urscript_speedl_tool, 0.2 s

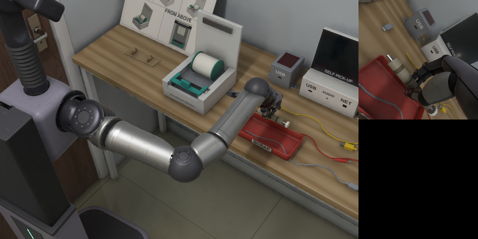R 231 999 931, 6 100 -5, 61 0 79, 12, tips 13 26 104, 19 51 105, 5 50 105, -8 36 47. Base. Camera 1095, -3 74 68, 100 5 0

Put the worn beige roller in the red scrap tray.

speedl(in_tool([-0.025, -0.003, 0.111, 0.00, 0.00, 0.00]), a=5)
rq_move(255)
set_thumb([0.000, 0.000, 0.000])
set_index([0.000, 0.000, 0.000])
set_middle([0.000, 0.000, 0.000])
set_ring([0.000, 0.000, 0.000])
set_base([0.000, 0.000, 0.00])
